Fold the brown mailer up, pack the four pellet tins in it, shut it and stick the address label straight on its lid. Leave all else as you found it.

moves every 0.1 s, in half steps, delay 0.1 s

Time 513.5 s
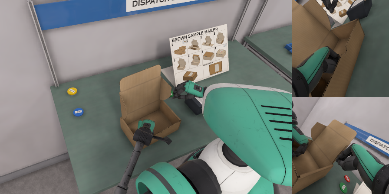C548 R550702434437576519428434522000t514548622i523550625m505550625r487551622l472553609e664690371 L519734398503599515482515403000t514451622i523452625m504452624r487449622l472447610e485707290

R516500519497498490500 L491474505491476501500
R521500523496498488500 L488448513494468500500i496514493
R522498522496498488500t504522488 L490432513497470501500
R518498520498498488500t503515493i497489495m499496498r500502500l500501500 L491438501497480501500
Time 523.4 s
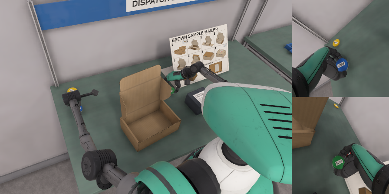C548 R550727471498600500407499535046t515514624i521576626m504575625r488569622l472571609e634683407 L427727429500600499541499409046t515483624i521422625m504422625r487430622l472427609e473680331

R511442483500496500500e526476506 L507456481
R513446479500496500500 L510456480
R520450465500494500500 L519456469
R530454452500492500500 L529456455500502500500
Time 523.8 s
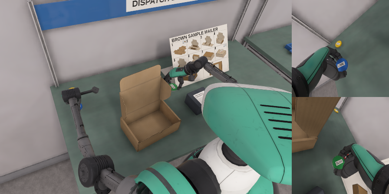C548 R552716466498600500406498533046t515514624i521576626m504575625r488569622l472571609e641679407 L430718425500600499541500409046t515483624i521422625m504422625r487430622l472427609e471683326

R536454443498490499500 L535458445
R535456439497490501500 L536458443
R531470435497488501500 L535468445499502497500
R528488429498488499500 L536480448499504497500
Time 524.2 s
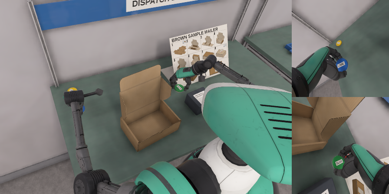C548 R559707454498600500403498526046t515514624i521576626m504575625r488569622l472571609e652672403 L437710414500600500540500408046t515483624i521422625m504422625r487430622l472427609e469688315

R528498429500488500500 L536488448
R529500428500488500500 L537488446
R530498426498486499500 L537488446498502499500
R523498425498486499500 L535488445
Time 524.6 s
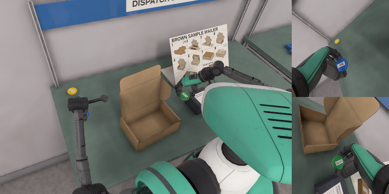C548 R565707439498600500401498517046t515514624i521576626m504575625r488569622l472571609e664661398 L444707403500600500538500408046t515483624i521422625m504422625r487430622l472427609e468693304

R503500432498486499500 L533494451
R482500443498486499500 L528498457499502497500
R469498449498488499500 L526502461
R466498450499488502500 L526500461
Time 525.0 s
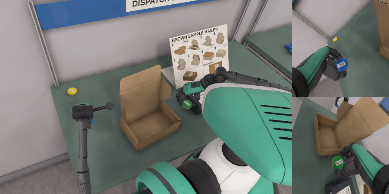C548 R563707426499600499400499508046t515514624i521576626m504575625r488569622l472571609e666658397 L450706393500600500537500407046t515483624i521422625m504422625r487430622l472427609e469695295

R469498449499486502500 L527500459500502500500
R468500451500486500500 L526500461
R461500458500488500500 L524500467498502499500
R452502468500488500500 L522500472498502499500
